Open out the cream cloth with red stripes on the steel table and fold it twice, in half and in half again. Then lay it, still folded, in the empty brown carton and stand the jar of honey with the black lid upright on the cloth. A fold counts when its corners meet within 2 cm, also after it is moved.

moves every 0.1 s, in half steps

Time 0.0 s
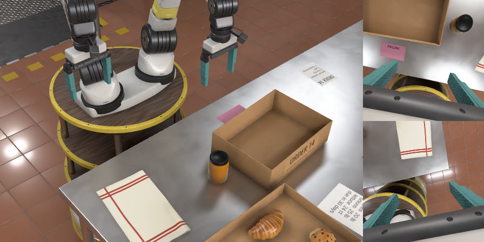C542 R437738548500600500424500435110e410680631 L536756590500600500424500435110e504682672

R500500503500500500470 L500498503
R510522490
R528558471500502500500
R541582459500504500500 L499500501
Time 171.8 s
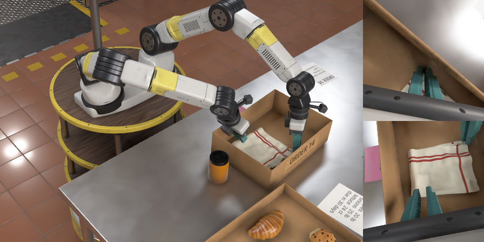C542 R559809573533588534571501429015e453723558 L610823568508598482468485407008e544719635

hold
hold
hold
L499496501500500500518
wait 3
L499496501
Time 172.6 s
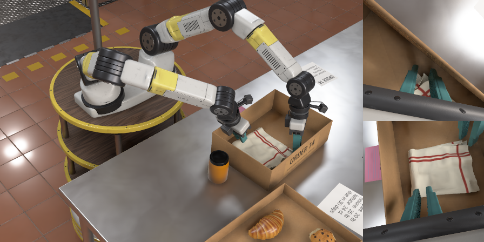C542 R559809573533588534571501429015e453723558 L610822568508598482468485407026e544719635

L497490503
L494480503
L493470504
L493474504
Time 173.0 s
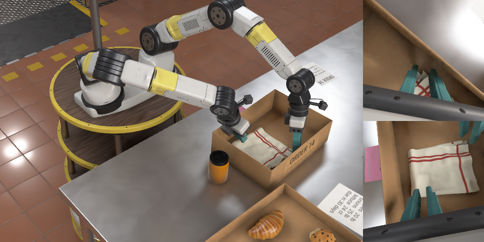C542 R559809573533588534571501429015e453723558 L609819569508598482468485407026e543717636

L494486503
hold
hold
hold
R493494501500500497500 L485500492504502499494
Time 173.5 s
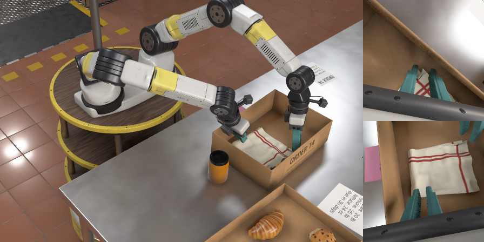C542 R559809573533588534571501429015e453723558 L609817569508598482468485407026e542716636

R490488501502500496500 L469502485509504495500
R489486497504500496500 L462502480509504495500
R489488497504500496500 L465502481510502496500
R490488498504500496500 L465504481510502496500
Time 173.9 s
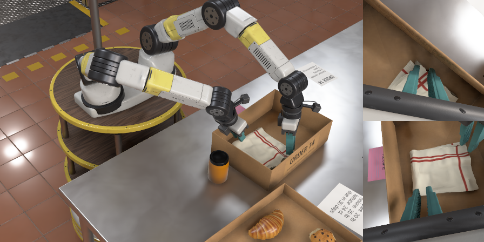C542 R557807572535586536571501429015e449723557 L602818565511599488465492407020e537716631

R492486500504500496500 L468502483510502496500
L479500492
R496496501
hold
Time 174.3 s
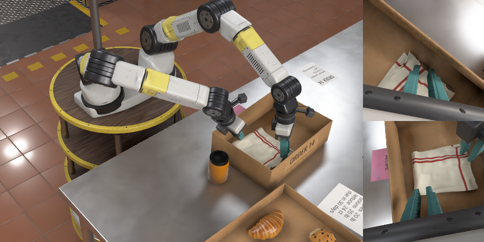C542 R556805572537585538571501429015e447723556 L597818562512599493464497407020e534717628

hold
L503508503
L505518506
L510518510
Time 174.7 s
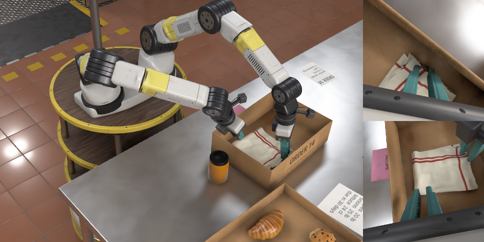C542 R556805572537585538571501429015e446723556 L598820562512599492464497407020e534717627

L512512513
L517508515
L518504513
L517500512
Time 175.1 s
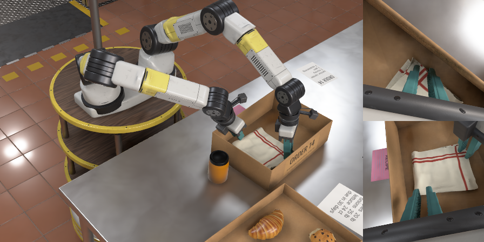C542 R556805572537585538571501429015e447723556 L602823565512599492464497407020e537719628

L515498513
L517498512
L517498512
L515500510
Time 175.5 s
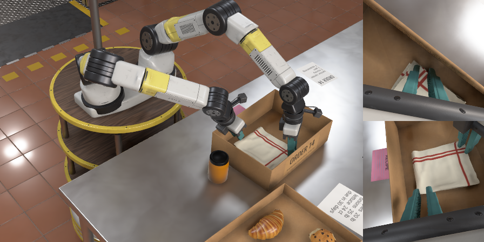C542 R556805572537585538571501429015e447723556 L605823567512599492464497407020e539720629

L515500510499502501500
hold
L501498504
hold
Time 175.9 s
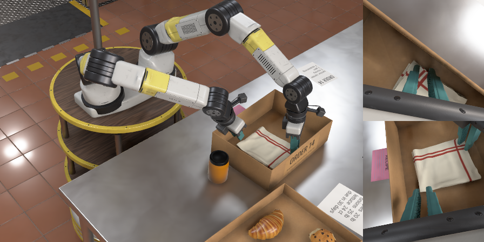C542 R556805572537585538571501429015e447723556 L608823568511599492463496407020e541721630

hold
R493478498497502503500 L499490501
R486454497494506508500 L499480501
R479434495491510514500 L499470501
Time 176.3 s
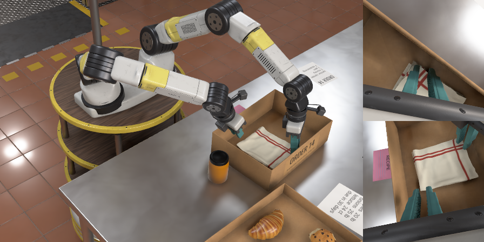C542 R555800571535587535569501428015e446719559 L608821568511599492463496407020e540720630

R469426491491512517500 L500464503
R448428483489514521500e485452539 L500462506501504501500
R427438475488518522500 L501462507501510504500
R410460469489520521500 L503466509503516509500
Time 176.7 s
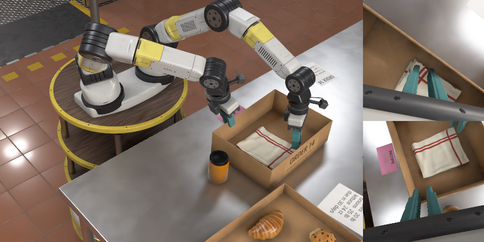C542 R544786567526594524560504420015e441707569 L608813569510599492460496408020e540718632

R401482467491522517500 L504472510504520510500
R395492467492522515500 L504476510504520510500
R395492470494520517500 L504476510504520510500
R395494470492520518500 L504476510503520509500
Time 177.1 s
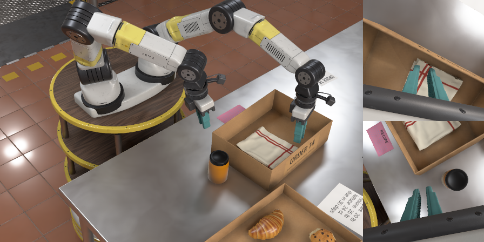C542 R522783560517597515546506411015e429697579 L609807571501600494447496415020e545722633

R395498470492522518500 L504476510504518507500
R395500475494522514500 L501482510503514506500
R394504481495522510500 L500488506500510503500
R393508485496522507500 L501490504500508500500
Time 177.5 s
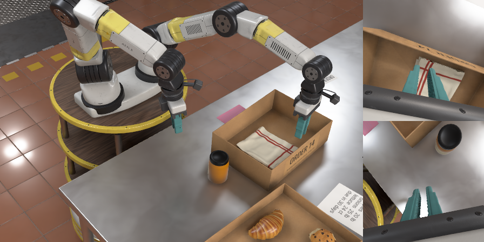C542 R503783554510599509531505405015e421689592 L610804572496600496439495421020e547724634

R394508487496522507500 L500490503500506500500
R396510488496522507500 L500494503500506500500
R394510490497524508500 L501494504500506500500
R394510490497524508500 L500492503499506499500
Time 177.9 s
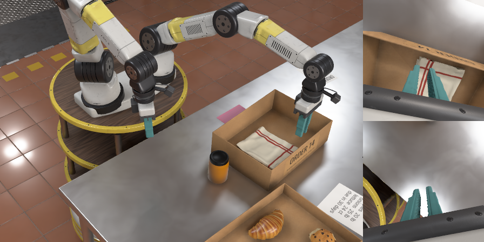C542 R480785551506600504514503401015e416683607 L611802573496600496435495424020e548725634

R394510487496522507500 L500490503499508499500
R393510488496522507500 L500490503500508500500
R400510490496522507500 L500492503500506500500
R439506494498514504500
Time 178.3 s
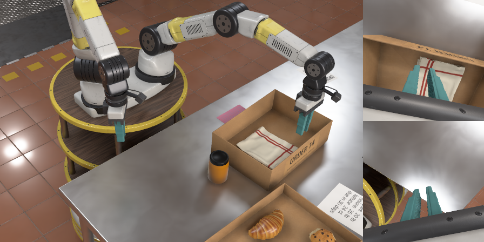C542 R457788548502600501497501400015e417680618 L611801573496600496431494428020e548725634

R479500501
hold
hold
hold
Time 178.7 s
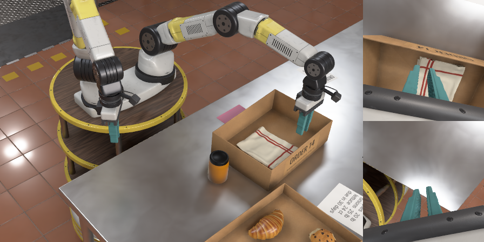C542 R452788548500600500492500400015e417680619 L611801573496600496430495428020e548725634

hold
R500500503
R501500501
hold
hold
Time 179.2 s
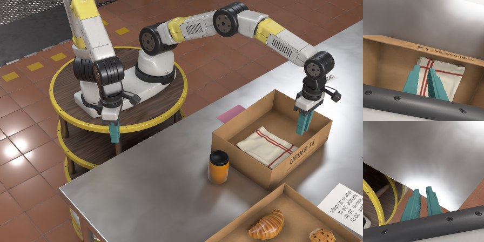C542 R452788548500600500493500400015e416680618 L611801573496600496430495428020e548725634

hold
L464492488501486499540
L429486474501470499540
L415482468501464499540
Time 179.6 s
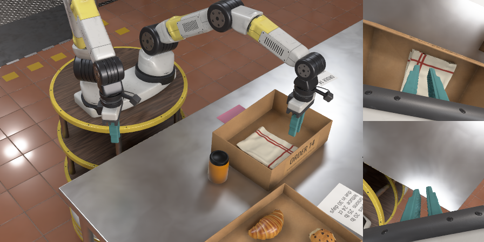C542 R452788548500600500493500400015e416680618 L601799569497600496441495419020e543720633

L419484469501464499540
L419484466501464499540
L418484468503464500540
L418486468503464500540
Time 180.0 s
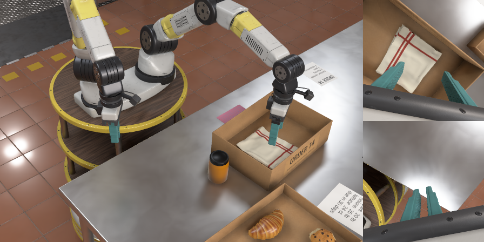C542 R452788548500600500493500400015e416680618 L584796562499600498465497406094e531712631

L419486469503464500526
L417484471501464499500
L419484469501464499500
L418484468501466501500
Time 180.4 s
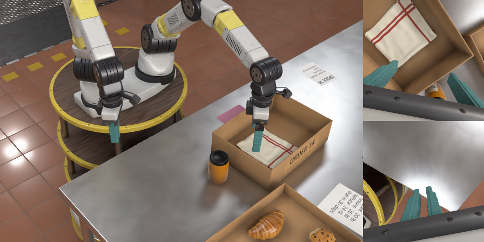C542 R452788548500600500493500400015e416680618 L566793554500600499492499400110e520707628

L419486469501466501500
L419490469501466499500
L420498471501468499500
L424512472501480501500
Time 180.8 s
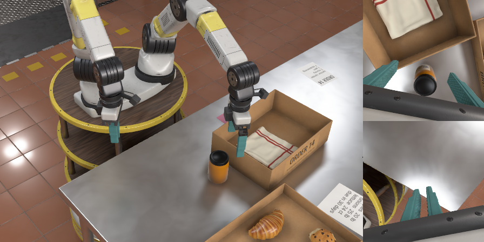C542 R452788547500600500493500400015e416680618 L550791548500600500514500401110e510705625

L431524474
L444528478500500500500
L455522484
L475512494
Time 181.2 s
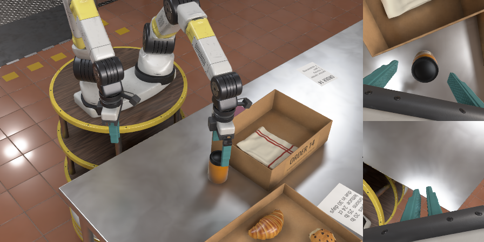C542 R452788547500600500493500400015e416680618 L538797542500600500517500402110e505706621

hold
hold
hold
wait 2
L501498504
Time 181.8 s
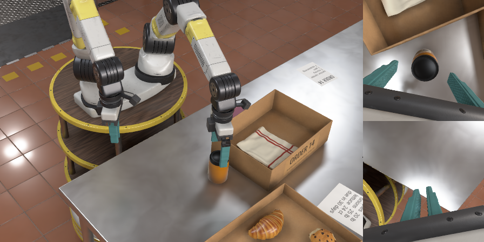C542 R452788547500600500493500400015e416680618 L537797542500600500517500401110e504707621

L503498506
hold
hold
hold
L500516503
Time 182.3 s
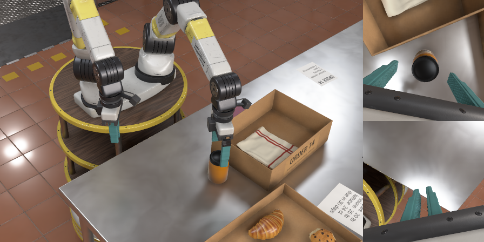C542 R452788547500600500493500400015e416680618 L537797542500600500517500401110e504706621

L500534503
L500544503
L499544501
L499546501
